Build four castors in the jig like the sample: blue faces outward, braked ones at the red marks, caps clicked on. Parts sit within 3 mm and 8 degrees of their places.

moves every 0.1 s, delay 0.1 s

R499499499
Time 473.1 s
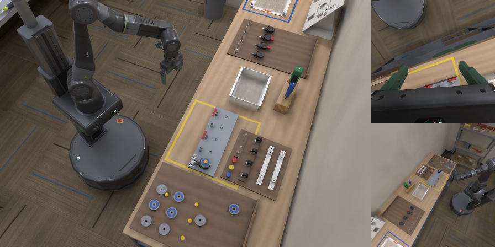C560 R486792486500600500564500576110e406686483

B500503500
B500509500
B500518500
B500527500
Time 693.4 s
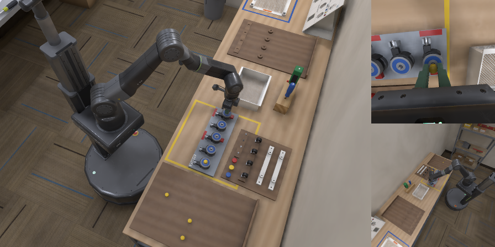C560 R558835463500600500540500592017e486718465

R497502500
R498503501
R498503501
R499503500
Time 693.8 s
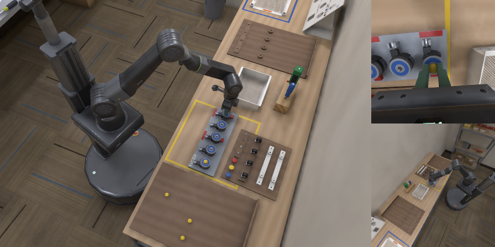C560 R557837463500600500540500592017e486718465

R499503499
R499503499
R499503500
R499504500
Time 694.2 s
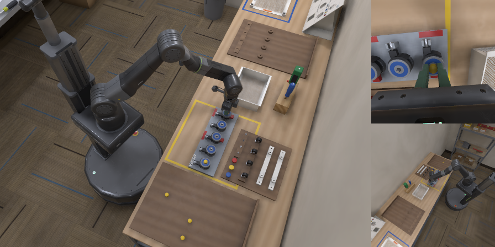C560 R557838463500600500540500592017e487719465

R499504500
hold
R498502500
R498500500
R498498501
R498496501
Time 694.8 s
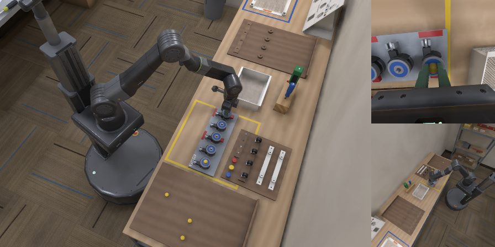C560 R557838463500600500540500592017e487719465

hold
hold
hold
R499500500
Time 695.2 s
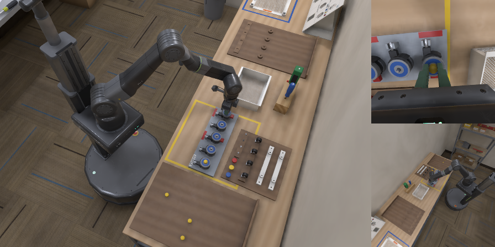C560 R557838463500600500540500592017e486719465

R499502500
R499502500
R499501499501500500514
hold
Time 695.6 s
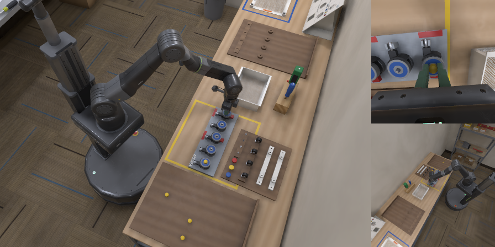C560 R557838463500600500540500592017e487719465

R499501500500500500500
hold
R499498500
R499491499
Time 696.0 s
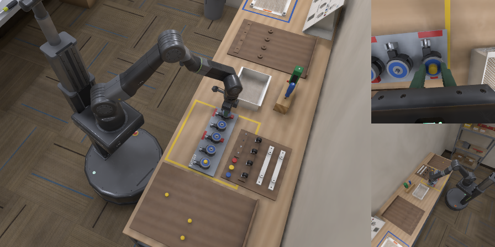C560 R558839463500600500540500592031e487719465

R497484497
R490482488
R481484477500500500504
R473489466
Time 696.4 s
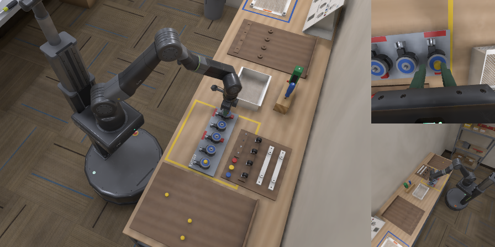C560 R554832458500600500540500592031e482714462

R468494459
R467497456
R469498456
R468498455
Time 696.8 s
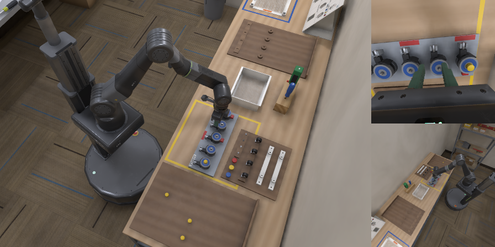C560 R540831439500600500540500592035e476706452

R466498454
R465498454
R465498455
R468498456
